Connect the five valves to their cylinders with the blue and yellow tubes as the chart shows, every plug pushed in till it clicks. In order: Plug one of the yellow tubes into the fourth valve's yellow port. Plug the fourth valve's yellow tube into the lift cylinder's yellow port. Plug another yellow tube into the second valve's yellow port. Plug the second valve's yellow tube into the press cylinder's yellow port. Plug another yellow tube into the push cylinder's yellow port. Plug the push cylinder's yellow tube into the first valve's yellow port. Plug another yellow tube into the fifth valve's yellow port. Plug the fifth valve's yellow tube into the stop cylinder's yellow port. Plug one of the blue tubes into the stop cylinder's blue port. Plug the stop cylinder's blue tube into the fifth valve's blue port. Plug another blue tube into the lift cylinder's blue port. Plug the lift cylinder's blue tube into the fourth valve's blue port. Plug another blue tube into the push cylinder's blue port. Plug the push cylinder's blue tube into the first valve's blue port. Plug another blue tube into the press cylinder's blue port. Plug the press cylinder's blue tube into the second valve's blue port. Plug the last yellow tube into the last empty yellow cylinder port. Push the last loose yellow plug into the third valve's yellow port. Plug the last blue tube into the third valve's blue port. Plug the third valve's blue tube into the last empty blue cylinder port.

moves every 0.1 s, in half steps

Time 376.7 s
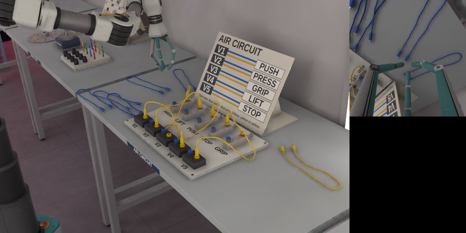C529 R476702736510599490571500571024t500482700i516509700m485509700e437629656

hold
R496512498t500502500i498499500m502498500
R496526496t500504499i495497499m505497498
R497548494500502500500t500513496i484491494m516490494
R499560494t500503499i496498499m504497499
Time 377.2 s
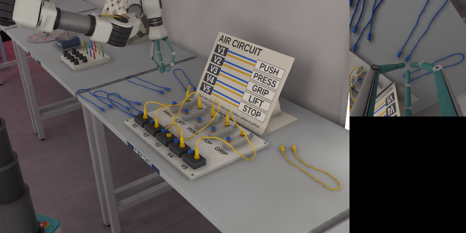C529 R476706736510599490571500571009t500488698i509505698m491505698e437630656

R499570494500504500500t500510497i488493496m512493496
R500570496t500494502i507504503m493505503
R499566494
R499560494
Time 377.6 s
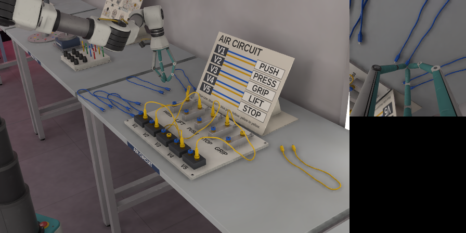C529 R476718735509599490572501569011t500487699i510505699m490506699e434635657

R498550496
R498540496
R498530496
R496520498
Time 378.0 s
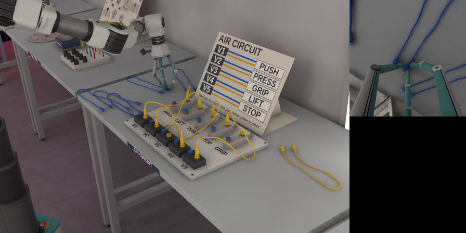C529 R476726734509599490572500569016t500485699i513507699m488507700e432637659

hold
Ri501502501
R498506496t500501501i502502502
Rt500499501i501501502m502498500
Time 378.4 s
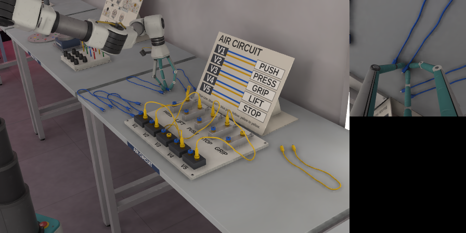C529 R476726735510599490572500569015t500485699i511506698m488508700e431638659

Ri499499502m504497500
Ri498499501m505497500
Rt500499500i497499501m500500499
Ri497499501
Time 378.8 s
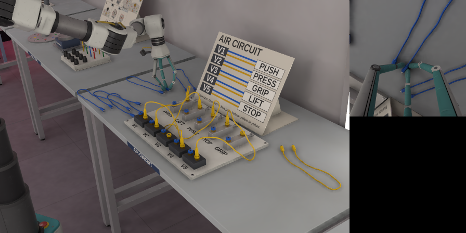C529 R476726735510599490572500570012t500484700i509505699m491506700e431637659

Rt500506498i496497498m508495497
Rt500517494i484490492m522487491
Rt500527489i473483485m532481484
Rt500529488i470481483m529479483
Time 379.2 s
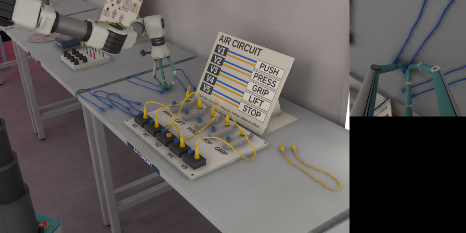C529 R476726735509599490572500569005t500487698i506504697m497505698e431638659

Rm526479484
Rt500527489i470482483m529480482
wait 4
Re487514507
R498500496
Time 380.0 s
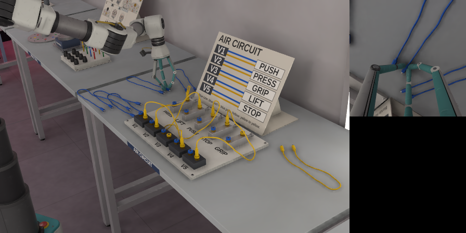C529 R476726735510599490572500569004t500487698i505504697m498505697e431638659

R498488496e490514503
R498470496
R498440498
R496412498502502500500t500519493i479487489m520484489
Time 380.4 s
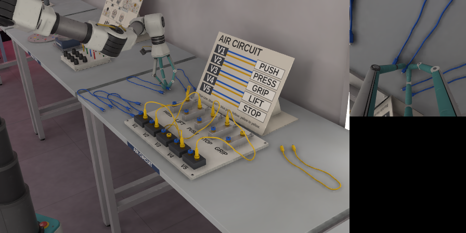C529 R476723734510599490572500569004t500488698i505504697m498505697e431639658

R494402501505514507500t500518494i480488490m519485490
R491404505511526513500
R489408509516534518500
R489408507518538520500
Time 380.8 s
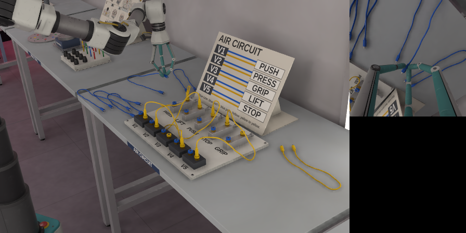C529 R475708736504600494579501561004t500487698i505504697m497505697e434636655

R489406505522540521500
R490404501522542521500
R490402497524542519500
R491400493524542517500e524488448
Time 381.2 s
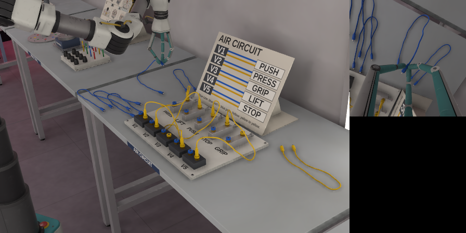C529 R473693737493599507591504542004t500487698i505504697m497505697e438634650

R493398489527542513500
R494396485527542511500
R494396481527540511500
R494396477527540509500
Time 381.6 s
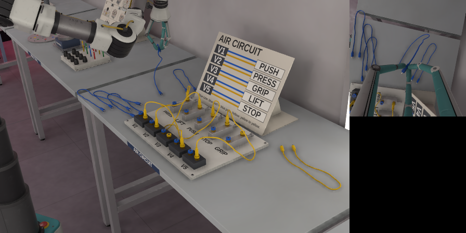C529 R473677737490596525598505520004t500487698i505504697m497505697e441633639

R497400472527540507500
R498402466528542505500
R501404458530542503500
R503408452530542501500
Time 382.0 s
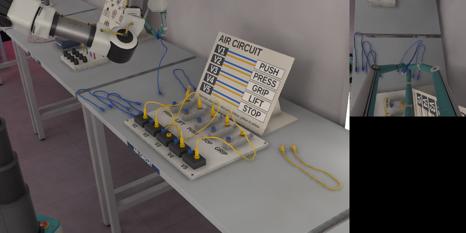C529 R473661733495591541600507497004t500487698i505504697m497505697e443633626

R506414444530540499500
R509420439528540497500
R512428431527540495500e482518407
R515436423527542493500e471532412
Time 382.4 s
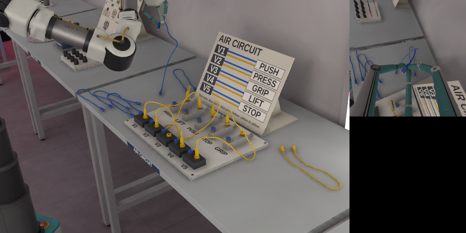C529 R476647724508583556597508475004t500487698i505504697m497505697e442634610

R520448414527542491500e459548415
R525458404525542489500t500520493i478487489m521484489e449560420
R528470392526542487500t500523491i475485487m524482486
R533480383524542485500t500526489i472483484m528480483
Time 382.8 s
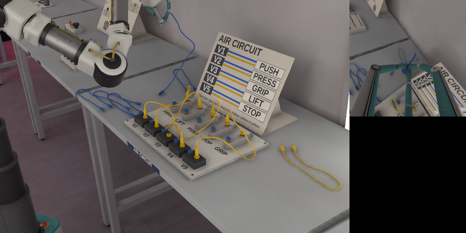C529 R481639710526572564589508454004t500487698i505504697m497505697e434643597

R538494373522542482500t500527489i470482483m529479482
R541504366520542480500
R543518364518540480500
R543528364516538480500
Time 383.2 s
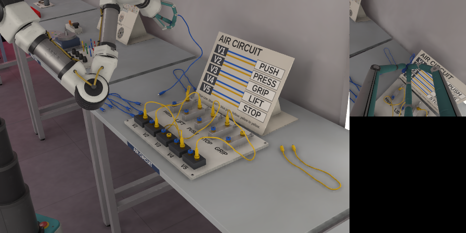C529 R489638689548560564577507436004t500488698i505504697m498505697e418658588

R543536366512536479500
R543544368511534477500
R543550370509534477500e372560474
R542556372509532477500e373554480
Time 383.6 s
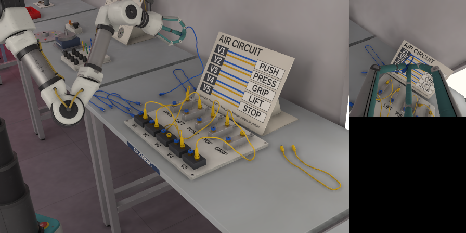C529 R498644667566549557564504423004t500488698i505504697m498505697e398670583

R542562376507532477500t500524491i473484486m525481485e378546491
R541568380507530477500t500522492i475485487m523483487
R541574384505528476500t500520493i478487489m521484489
R539580386503528476500t500518494i480488490m519485490
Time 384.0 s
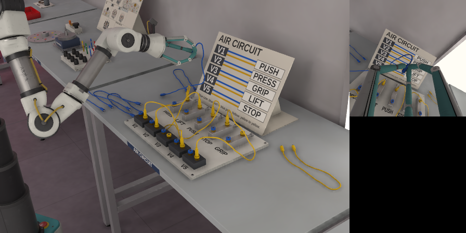C529 R507654646580537547551500414004t500487698i506504697m498505697e378677582

R536586389501528476500
R536594395499528476500
R533602405499528476500t500520492i478487489m521484488
R530612415497528473500t500519493i480488490m519485489
